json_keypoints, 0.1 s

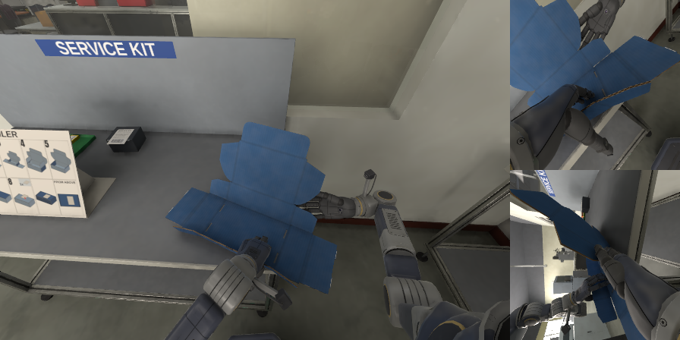R 441 -200 968, -56 76 34, 61 65 -45, 30, tips 55 103 75, 26 143 97, 4 154 101, -18 145 97, -40 123 85. L 332 -28 863, 4 -2 -100, -89 44 -5, 96, tips 15 12 123, 21 -106 124, 4 -110 125, -12 -106 122, -28 -104 103. Base. Camera 111 -4 1476, 71 -3 -71, -5 -100 0
{"right": {"points": [508.4, -290.6, 928.1, 425.9, -216.1, 979.6, 456.2, -183.6, 957.1], "thumb": [55.4, 103.5, 74.6], "index": [26.3, 143.0, 97.4], "middle": [3.9, 153.7, 101.3], "ring": [-17.8, 145.1, 97.0], "little": [-40.2, 122.9, 85.5]}, "left": {"points": [326.7, -25.8, 983.3, 280.1, -2.0, 860.7, 383.8, -53.6, 866.1], "thumb": [15.3, 12.3, 123.0], "index": [21.0, -106.2, 124.0], "middle": [4.1, -109.6, 125.1], "ring": [-12.5, -106.4, 121.6], "little": [-27.7, -103.7, 102.6]}, "base": [0.0, 0.0, 0.000]}

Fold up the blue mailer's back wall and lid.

{"right": {"points": [508.6, -288.3, 927.0, 426.3, -214.3, 979.0, 454.9, -182.7, 957.5], "thumb": [55.0, 103.4, 74.7], "index": [26.5, 140.9, 99.7], "middle": [3.2, 151.7, 103.6], "ring": [-17.7, 144.2, 97.9], "little": [-40.2, 123.9, 84.5]}, "left": {"points": [330.7, -27.4, 970.9, 277.8, -0.7, 851.5, 381.5, -52.7, 850.2], "thumb": [14.9, 12.7, 122.6], "index": [20.9, -106.2, 124.2], "middle": [4.0, -107.7, 127.0], "ring": [-12.4, -106.6, 121.5], "little": [-27.9, -104.8, 102.3]}}
